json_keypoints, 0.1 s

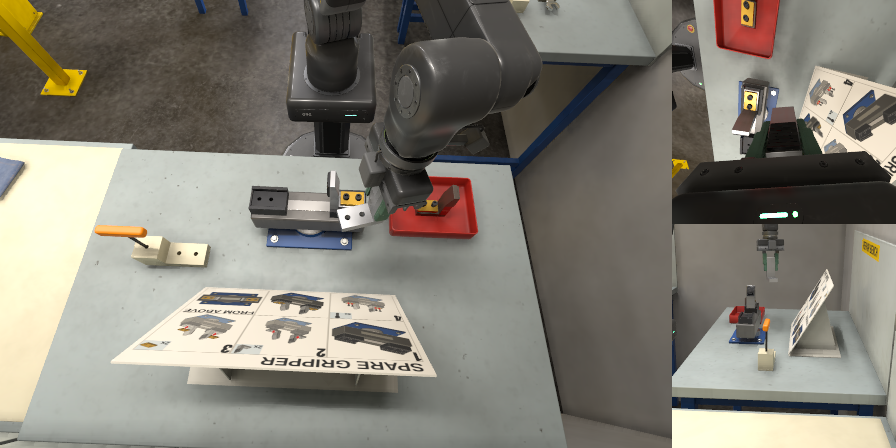R 602 80 272, 4 -12 -99, 97 26 1, 36. Camera 830 10 719, -39 1 -92, -1 100 2
{"arm": {"points": [597.5, 94.3, 390.8, 575.1, 72.6, 271.6, 629.0, 87.0, 271.9]}}

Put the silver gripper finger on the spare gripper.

{"arm": {"points": [578.1, 45.3, 413.0, 570.8, 27.6, 294.1, 590.4, 31.2, 294.1]}}
